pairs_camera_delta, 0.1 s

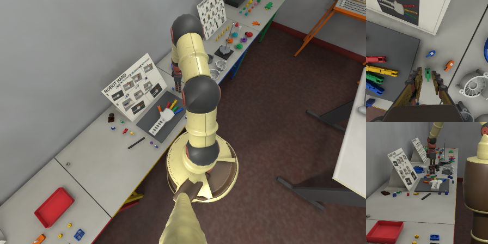R -31 -278 1125, 0 40 91, 24 -89 39, 28. Camera 974, 0 -40 -91

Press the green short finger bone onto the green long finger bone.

position x=+0 y=+2 z=+5 rotation rx=-0.1 ry=-0.2 rz=-0.5
